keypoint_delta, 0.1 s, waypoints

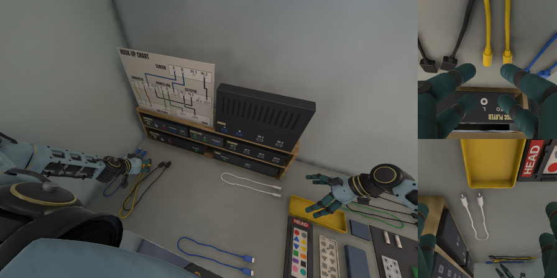R 375 598 254, -47 87 18, -36 0 -93, 112, tips 19 -66 131, 19 66 131, -19 66 131, -19 -66 131. L -298 665 436, 18 76 62, -96 0 28, 23, tips 19 20 131, 19 -19 131, -19 -19 131, -19 20 131. Base. Head 26 49. Camera 1520, 0 75 66, 100 0 0

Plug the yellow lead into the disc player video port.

R500500500i500500500r500500500 L498507496509491508500491510t500497499i500504499m500504499r500497499 B500500500 E496499
